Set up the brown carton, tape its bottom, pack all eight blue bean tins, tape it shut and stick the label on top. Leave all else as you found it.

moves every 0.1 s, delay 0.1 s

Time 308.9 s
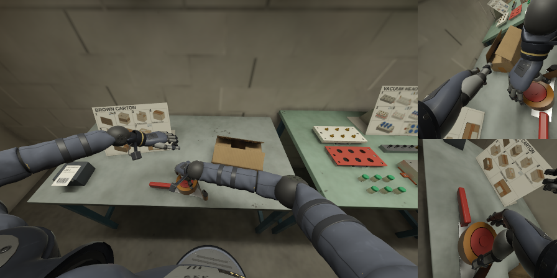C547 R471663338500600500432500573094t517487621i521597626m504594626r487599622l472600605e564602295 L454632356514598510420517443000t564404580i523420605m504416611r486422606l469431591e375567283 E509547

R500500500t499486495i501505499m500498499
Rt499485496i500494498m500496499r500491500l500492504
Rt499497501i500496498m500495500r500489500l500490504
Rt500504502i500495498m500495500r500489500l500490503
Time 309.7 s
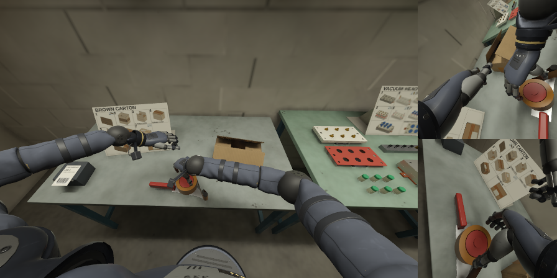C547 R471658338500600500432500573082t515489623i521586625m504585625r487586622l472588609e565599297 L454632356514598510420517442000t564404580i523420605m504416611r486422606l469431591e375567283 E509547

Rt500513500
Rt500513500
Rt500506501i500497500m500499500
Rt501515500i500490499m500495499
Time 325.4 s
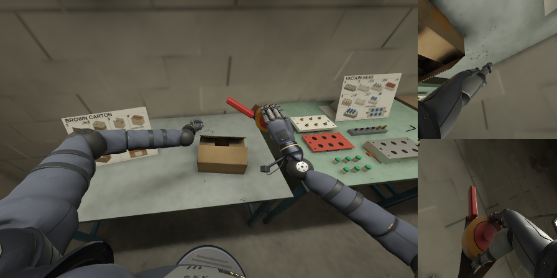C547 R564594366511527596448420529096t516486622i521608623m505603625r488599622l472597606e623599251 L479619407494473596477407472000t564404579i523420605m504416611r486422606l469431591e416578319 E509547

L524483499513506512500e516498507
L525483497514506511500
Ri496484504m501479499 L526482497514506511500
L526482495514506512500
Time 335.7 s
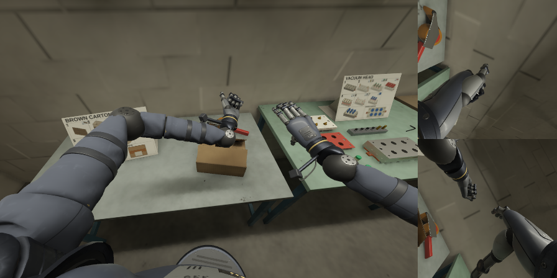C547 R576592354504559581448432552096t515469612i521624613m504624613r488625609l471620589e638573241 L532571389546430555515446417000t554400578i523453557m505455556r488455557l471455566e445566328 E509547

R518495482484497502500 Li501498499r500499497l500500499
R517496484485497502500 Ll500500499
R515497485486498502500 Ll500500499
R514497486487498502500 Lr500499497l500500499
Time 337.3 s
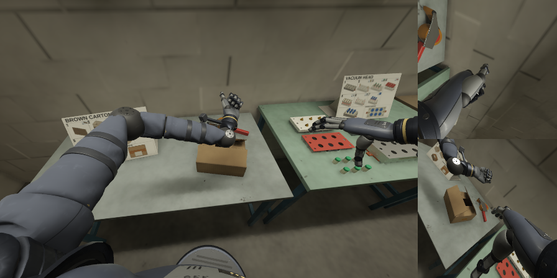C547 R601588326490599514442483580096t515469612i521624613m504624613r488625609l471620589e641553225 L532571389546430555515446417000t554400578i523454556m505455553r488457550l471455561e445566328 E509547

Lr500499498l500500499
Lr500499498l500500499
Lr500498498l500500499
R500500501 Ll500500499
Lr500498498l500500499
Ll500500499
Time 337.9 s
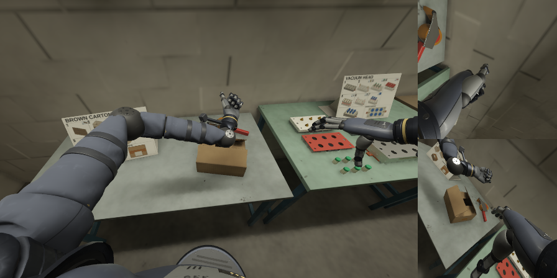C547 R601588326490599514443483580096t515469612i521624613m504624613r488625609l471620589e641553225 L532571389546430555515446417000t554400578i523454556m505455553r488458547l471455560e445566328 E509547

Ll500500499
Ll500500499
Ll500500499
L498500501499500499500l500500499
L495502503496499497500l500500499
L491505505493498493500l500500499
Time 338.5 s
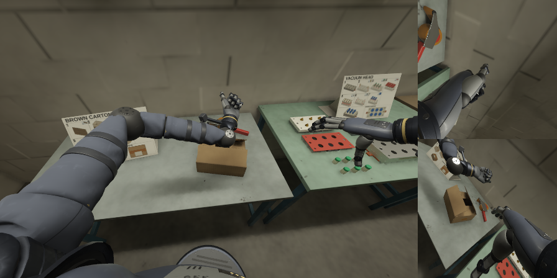C547 R601588326490599514443483580096t515469612i521624613m504624613r488625609l471620589e641553225 L532571389545430555515445418000t554400578i523454556m505455553r488458546l471455558e445566328 E509547

L487508508489497489500l500500499
L483510510485497486500l500500499
L479512511482496482500l500500499
L475516511480495478500l500500499e486517495
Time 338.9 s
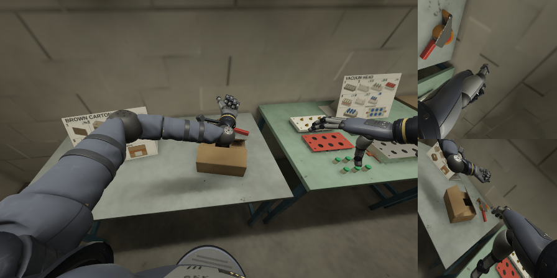C547 R601588326490599514443483580096t515469612i521624613m504624613r488625609l471620589e641553225 L526574393533434567509431428000t554400578i523454556m505455553r488458546l471455557e442569328 E509547

L472519511478494475500l500500499e484519494
L469522510476493473500l500500499e482518493
L468522507474492470500l500500499e480519491
L467524503473491467500e479519490
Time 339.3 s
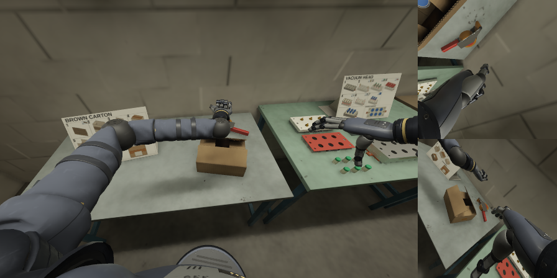C547 R601588326490599514443483580096t515469612i521624613m504624613r488625609l471620589e641553225 L514583398505453588485413454000t554400578i523454556m505455553r488458546l471455555e436576325 E509547

L465524500473490465500l500500499e476519488
L464523497473489463500e474520485
L462521493474487462500l500500499e472519483
L460520488474485461500e470519480
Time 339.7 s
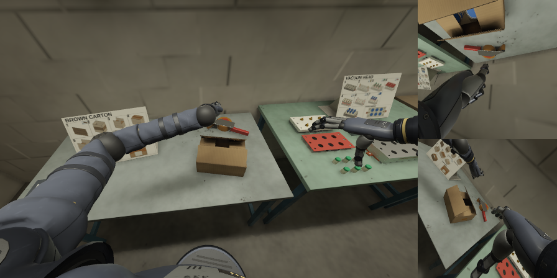C547 R601588326490599514443483580096t515469612i521624613m504624613r488625609l471620589e641553225 L498595399477497597444419484000t554400578i523454556m505455553r488458546l471455554e426584320 E509547

L459518484474484462500l500500499e468518477
L457515479474483463500e467516474
L456512475475482465500l500500499e465514471
L455507472476481467500e464511468
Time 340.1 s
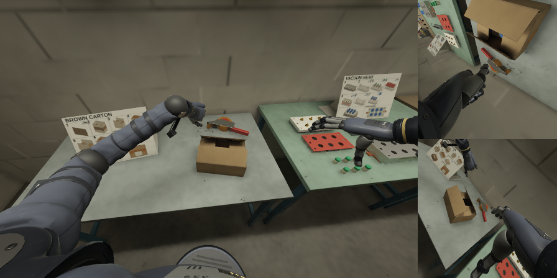C547 R601588326490599514443483580096t515469612i521624613m504624613r488625609l471620589e641553225 L480605391469550581410458491000t554400578i523454556m505455553r488458546l471455553e412592310 E509547

L456502469477482469500l500500499e465507467
L459498467478483472500e466503467
L463494467480484476500e469499468
R500500500 L468489467481485479500l500500499e472496470
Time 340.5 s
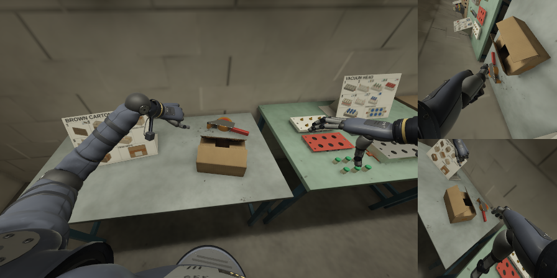C547 R601588326490599514443483580096t515469612i521624613m504624613r488625609l471620589e642553225 L462607377484584551404497474000t554400578i523454556m505455553r488458546l471455552e397595296 E509547

L473487468483487482500
L477486470484489485500
L482485472486491488500l500500499
L486486475488493490500
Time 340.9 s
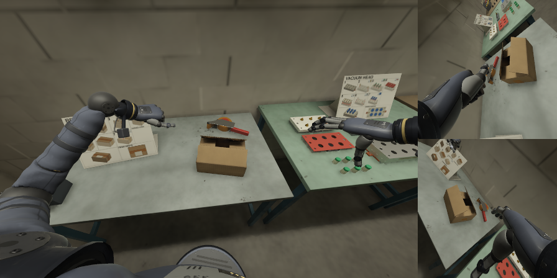C547 R601588326490599514443483580096t515469612i521624613m504624613r488625609l471620589e641553225 L450602362502596526413514454000t554400578i523454556m505455553r488458546l471455552e385592283 E509547

L490487480490495493500
L493489484492496495500l500500499
L496492488495497496500
L498496493497498498500
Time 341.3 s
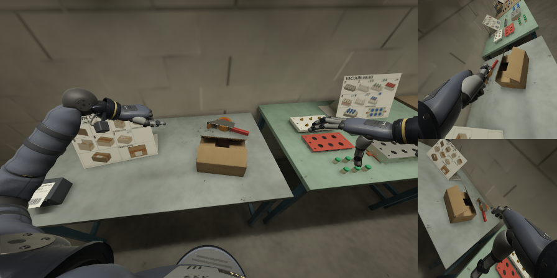C547 R601588326490599514443483580096t515469612i521624613m504624613r488625609l471620589e642553225 L446596353512598513419517444000t554400578i523454556m505455553r488458546l471456551e379588277 E509547

Ll500500499
L500499500499500500500
L500500500
Ll500500499
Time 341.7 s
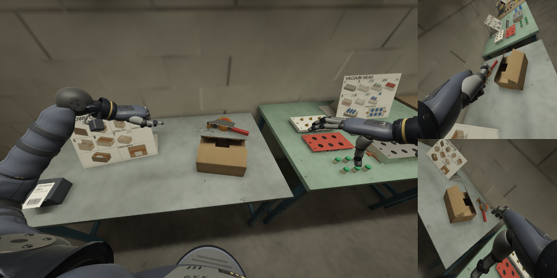C547 R601588326490599514443483580096t515469612i521624613m504624613r488625609l471620589e641553225 L445595351514599510420517442000t554400578i523454556m505455553r488458546l471456550e379588276 E509547

Li500499497m500498497r499498498
Lt508505503i499504504m500500499r499499498
Lt524532518i498502534m500503518r500505507l500502502
Lt519569534i498464561m500489546r501504536l502507520
Lt486600535i499416546m499451560r501476564l504489547
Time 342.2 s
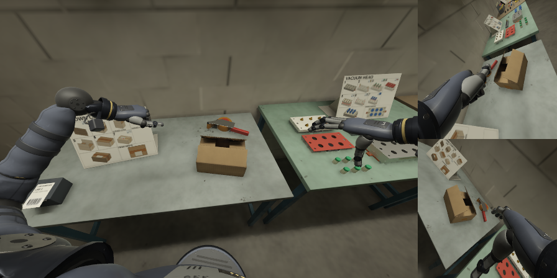C547 R601588326490599514443483580096t515469612i521624613m504624613r488625609l471620589e641553225 L445595351514599510420517442000t564408584i522460564m505457555r487459547l471457549e378588276 E509547

Lt444602515i500421519m499412537r500423557l501446550
Lt442571497i500454494r499411525l497412513
Lt463535488i500484492r499437497
Lt490515490i500491495m500487494r500475491l497466480
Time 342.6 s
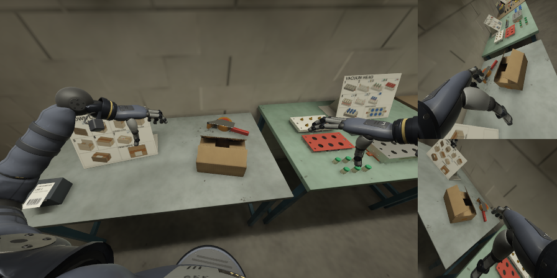C547 R601588326490599514443483580096t515469612i521624613m504624613r488625609l471620589e641553225 L445595351514599510420517442096t529522616i521379612m504382614r488399616l473410605e378587276 E509547

Lt496506495r500489494l499492492
Lt499503498m500498499l500497497
hold
Lt498500499 B501500499
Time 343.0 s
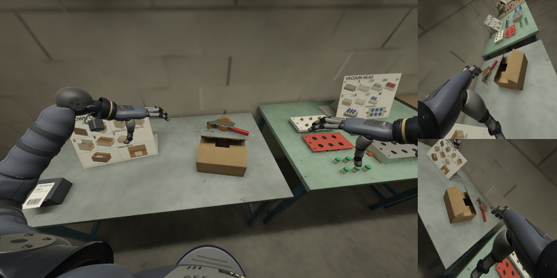C547 R601588326490599514443483580096t515469612i521624613m504624613r488625609l471620589e641553225 L445595351514599510420517442096t517537608i521371607m504370608r488370606l470376585e378588276 E509547

Lt498500499 B507500490
Lt499500499 B517500475
R502501502 L502501503 B529499458
B539498445
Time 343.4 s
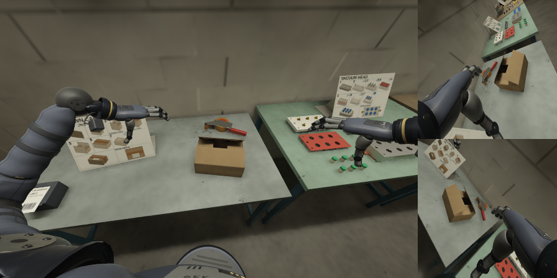C546 R601587326491598515443483580096t515469612i521624613m504624613r488625609l471620589e642553227 L446595351514598511420518442096t515536606i521371607m504370608r488369605l469375583e379588277 E509547

R504503504 B545497436
L503501503 B549497432
L502499499500501500500 B549497432
B546497436
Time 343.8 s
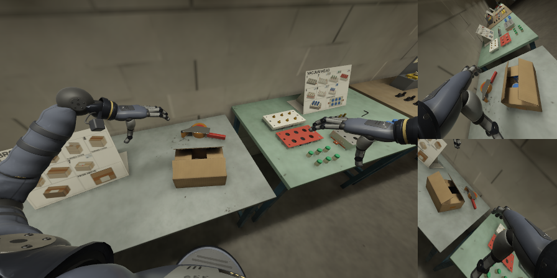C547 R602588325490599514443483580096t515469612i521624613m504624613r488625609l471620589e642553224 L446595351514599510420517442096t515536606i521371607m504370608r488369605l469375583e379588276 E509547

B540498443
B532498456
L499499498 B521499471
R498498497 B510500488
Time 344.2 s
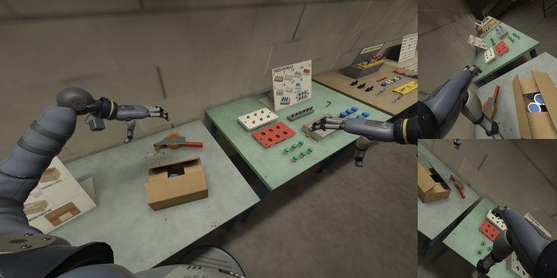C547 R601588325490599514443483580096t515469612i521624613m504624613r488625609l471620589e641553224 L446595350514599509420517443096t515536606i521371607m504370608r488369605l469375583e378588275 E509547

L496498495501499500500
hold
R498499499
hold
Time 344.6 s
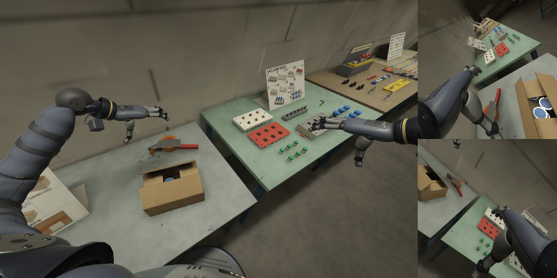C547 R601588326490599514443483580096t515469612i521624613m504624613r488625609l471620589e642553225 L445595351514599510420517442096t515536606i521371607m504370608r488369605l469375583e379587276 E509547

hold
hold
hold
hold
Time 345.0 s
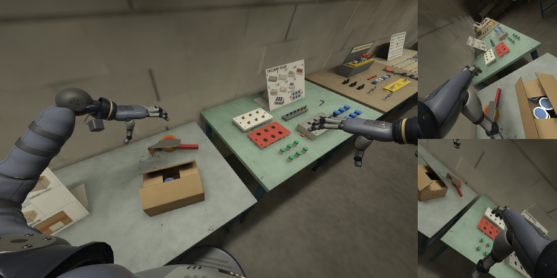C547 R601588326490599514443483580096t515469612i521624613m504624613r488625609l471620589e641553225 L445595350514599510420517442096t515536606i521371607m504370608r488369605l469375583e378587275 E509547

L500500500
L500501501t500497503i500503503m500504503r500504503l501503503
R501504501 L500507507500497501500t500495505i500505504m500505504r500506505l501504505
R500507500 L499515515499493501500i500504504m500505504l501503504
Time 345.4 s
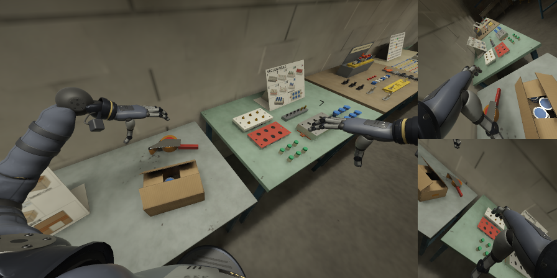C547 R601588326490599514443483580096t515469612i521624613m504624613r488625609l471620589e641553225 L445595351514599510420517442096t515536606i521371607m504370609r488370605l469376584e378588276 E509547

R500508499 L499524525498488502500t500497503i500503503m500503503
R500508500 L499531532498485502500t500497501i500501500m500501500l501502502
R500510501 L498535536499483503500t500501499i500501501m500501500
R500512500 L498536537499482503500t500498501i500501501m500501501
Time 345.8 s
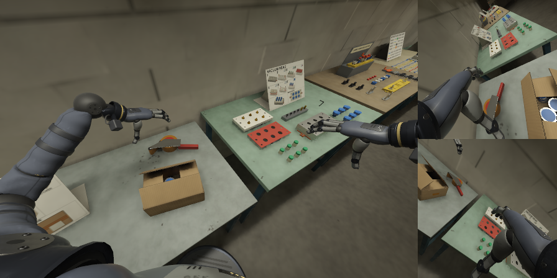C547 R601591326490599514443483580096t515469612i521624613m504624613r488625609l471620589e642553225 L445605361510599510430514430096t515531611i521376611m504375613r488375610l471379588e382591280 E509547

R500514499 L499536537499482503500t500492505i500505503m500503502
R500516499 L498536536499483503500t500501500i500500501m500500501
R500517500 L498536537499483503500t499500500i500501500m500501500
R500517500 L498536537499482503500t500504498i500498499m500498499
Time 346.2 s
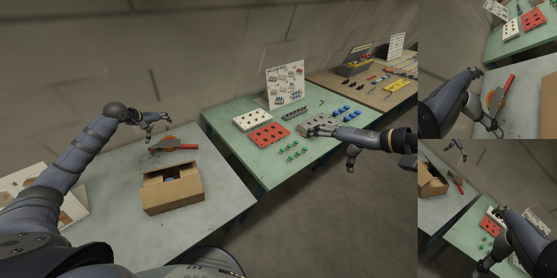C547 R601597326490599514443483580096t515469612i521624613m504624613r488625609l471620589e641554225 L444620376503600508450509414096t515527614i521379613m504377614r488375610l471380589e391599286 E509547

R500515500 L499536537498482503500
R500512499 L498536537498483503500
R500510500 L498535537499483503500t500501500
R500509500 L498535536499483504500
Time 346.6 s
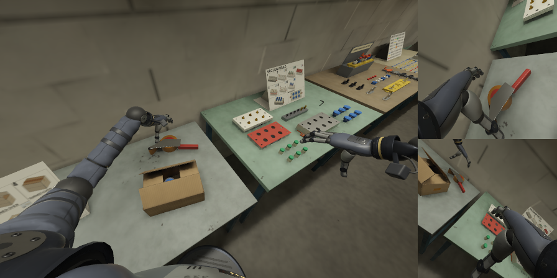C547 R601604326490599514443483580096t515469612i521624613m504624613r488625609l471620589e641554225 L443636392498600504473504404096t515530612i521377612m504376613r488375610l471380589e404604295 E509547

R500509500 L499529530500486503500
R500508500 L499521522500489502500
R500505499 L499512512
L499504504501498501500
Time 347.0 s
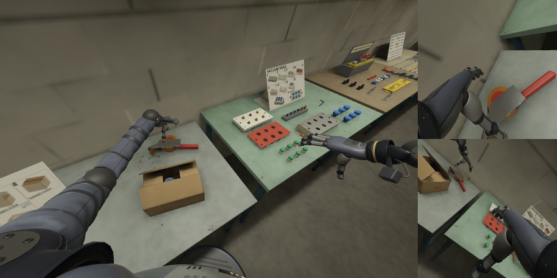C547 R601608326490599514443483580096t515469612i521624613m504624613r488625609l471620589e641555225 L442649405493600501495501400096t515531612i521377612m504375613r488375610l471380589e419604304 E509547

L499500500
hold
L500501500
L499509499
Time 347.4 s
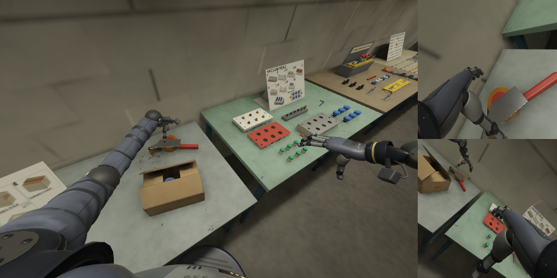C547 R601608326490599514443483580096t515469612i521624613m504624613r488625609l471620589e642555225 L442649406492600502495502400096t515531612i521377612m504375613r488375610l471380589e419605305 E509547

L498519498501500500500
L497529497502500501500
R500500500500499500500 L496535497502500501500
R500500500 L496533499
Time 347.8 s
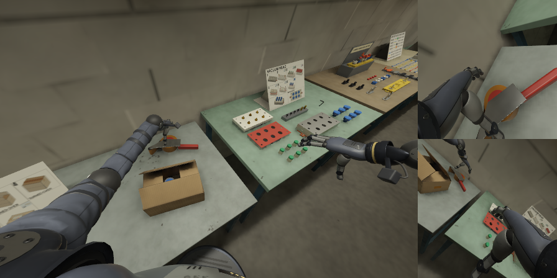C547 R601608326490599514443483580096t515469612i521624613m504624613r488625609l471620589e641555225 L441657405492600503496503400096t515531612i521377612m504375613r488375610l471380589e420607303 E509547

L497528500
L499525501
L498523501
L499514501
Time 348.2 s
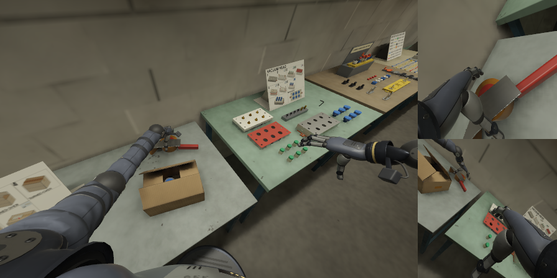C547 R601608326490599514442483580096t515469612i521624613m504624613r488625609l471620589e641555225 L440670405492600504495504400096t515531612i521377612m504375613r488375610l471380589e423609302 E509547

hold
hold
Lt500496502i500503503m500503503r500503503l500501501
Lt500491506i500511508m500512508r500512508l501509508
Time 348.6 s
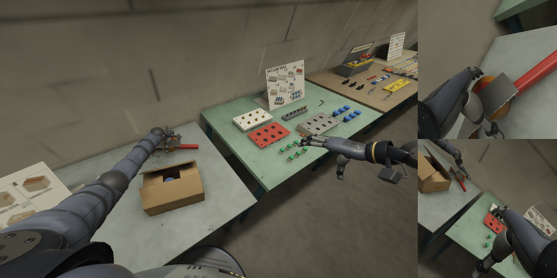C547 R601608326490599514442483580096t515469612i521624613m504624613r488625609l471620589e641555225 L439673405491600504495504400096t515531612i521377612m504375613r488375610l471380589e425609303 E509547

Lt500488507i500512508m500512508r500512509
Li500514508m500512508r500513508l501509508
Li500512506m500511505r500512505l500510508
Lt500501500i500503502m500512504r500513503l500510507
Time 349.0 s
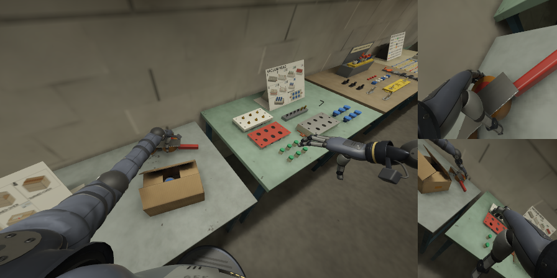C547 R601608326490599514442483580096t515469612i521624613m504624613r488625609l471620589e641555225 L439673405491600504495504400096t515519619i521389621m504389623r488390620l472390598e425609303 E509547

L499501499t500511493i500498498m500512501r500511501l500510506
Lm500512501r500512500l501508504
Lt500488504i500508503m500503501r500499500l500502501
Lt500467510i499518506m500504501
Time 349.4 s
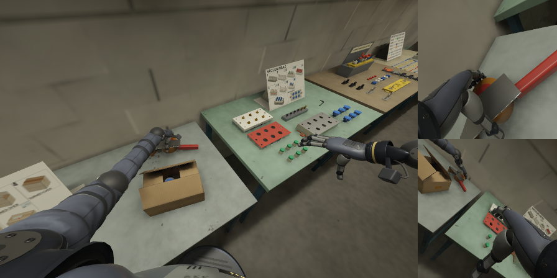C547 R601608326490599514442483580096t515469612i521624613m504624613r488625609l471620589e641555225 L439673405491600504495504400096t515529613i521389621m504401625r488404622l472402606e425609303 E509547

Lt501452512i499526507m500509501r500495500
Lt502458509m500515500r500508501
Lt502466508i499521504m500517500
L499507501t502471508i498520504
